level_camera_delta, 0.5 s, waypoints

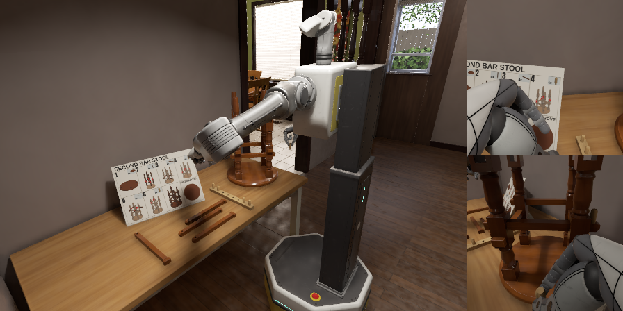R 335 618 1620, -8 82 -57, -99 -1 14, 0, tips 17 39 134, 18 59 135, 7 49 68, -11 47 60. L -153 526 1189, 32 82 47, 83 0 -56, 13, tips 15 -30 134, 17 -72 135, 7 -47 80, -11 -43 71. Base. Camera 1411, -2 39 92, 100 4 0

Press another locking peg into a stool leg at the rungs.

R404426634500485499500t502525489i505475488m500500500r500499500 L500501500500500500500t500500500i500500500m500500500r500500499 B500500500
